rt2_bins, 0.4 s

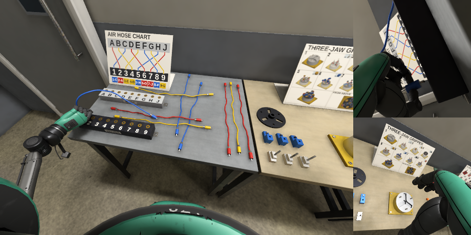R 296 -501 492, 1 0 -100, 86 -51 1, 96, tips 15 -12 123, 21 106 124, 4 106 125, -13 107 122, -28 104 102. L 488 494 76, 87 44 -22, -46 88 -8, 3, tips 19 -34 106, 19 -58 107, 6 -46 62, -10 -43 56, -22 -42 51. Base. Head 5 48. Camera 101 7 551, 62 6 -78, 8 -100 0

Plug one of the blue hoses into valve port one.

0 128 128 128 128 128 128 0 128 128 128 128 128 128 128 128 128 128 128 128 128 128 128 128 128 120 137 131 128 254 128 128 128 128 128 128 128 128 128 128 128 128 128 128 128 128 128 128 128 128
